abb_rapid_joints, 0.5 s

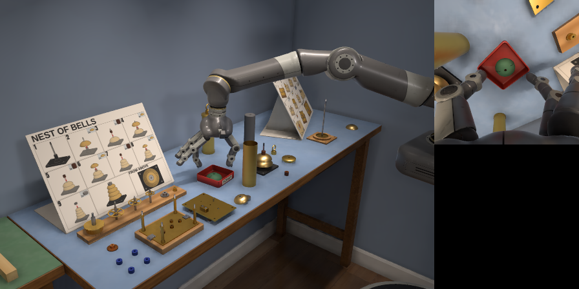R joints -35 65 16 43 -38 84 -36, 635 509 72, 3 5 -100, 53 85 6, 85, tips 0 -55 176, 30 124 157, 0 53 178, -30 125 157. Torso joints 755. Camera -373 1380 701, 69 -61 -39, -66 -75 0
MoveAbsJ [-35.4,64.7,15.7,42.9,-38.1,83.7,-36.1], vmax, fine, tool0;
g_MoveTo 84.8;
Set_thumb [0.0,-54.8,175.7];
Set_index [30.3,124.4,156.8];
Set_middle [0.0,53.2,178.2];
Set_ring [-30.3,124.6,156.8];
Set_torso [755.3];

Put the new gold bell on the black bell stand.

MoveAbsJ [-29.2,56.5,19.7,55.4,-39.3,80.1,-38.6], vmax, fine, tool0;
g_MoveTo 60.7;
Set_thumb [0.0,-42.6,166.7];
Set_index [30.3,124.4,156.7];
Set_middle [0.0,42.1,172.8];
Set_ring [-30.3,124.3,157.5];
